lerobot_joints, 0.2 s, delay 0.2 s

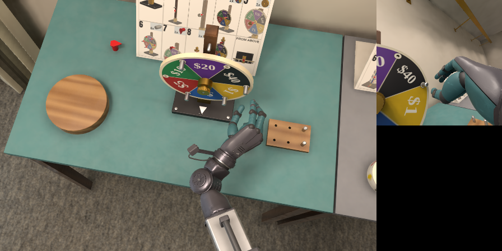R joints -14 73 86 66 66 -17, 756 2 234, 93 -30 -21, -9 -73 68, 24, tips 15 28 122, 23 68 123, 6 67 123, -9 31 78, -18 32 70. Torso joints 703. Base. Camera 422 194 1131, 32 -3 -95, -11 -99 0
{"j1.pos": -14.3, "j2.pos": 73.2, "j3.pos": 85.9, "j4.pos": 65.8, "j5.pos": 65.8, "j6.pos": -17.3, "grip.pos": 26, "thumb_x.pos": 15.2, "thumb_y.pos": 28.3, "thumb_z.pos": 122.3, "index_x.pos": 23.2, "index_y.pos": 67.5, "index_z.pos": 123.1, "middle_x.pos": 6.4, "middle_y.pos": 67.2, "middle_z.pos": 122.8, "ring_x.pos": -8.6, "ring_y.pos": 31.2, "ring_z.pos": 77.9, "little_x.pos": -18.3, "little_y.pos": 32.3, "little_z.pos": 69.7, "t1.pos": 703.3, "forward.pos": 0.0, "left.pos": 0.0, "turn_left.pos": 0.0}

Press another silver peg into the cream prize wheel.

{"j1.pos": -11.9, "j2.pos": 76.8, "j3.pos": 57.3, "j4.pos": 83.9, "j5.pos": 59.5, "j6.pos": -35.1, "grip.pos": 26, "thumb_x.pos": 15.3, "thumb_y.pos": 28.3, "thumb_z.pos": 122.4, "index_x.pos": 23.2, "index_y.pos": 67.6, "index_z.pos": 123.1, "middle_x.pos": 6.5, "middle_y.pos": 67.1, "middle_z.pos": 122.8, "ring_x.pos": -8.6, "ring_y.pos": 31.1, "ring_z.pos": 77.5, "little_x.pos": -18.1, "little_y.pos": 32.5, "little_z.pos": 70.4, "t1.pos": 703.3, "forward.pos": 0.1, "left.pos": 0.1, "turn_left.pos": 0.0}
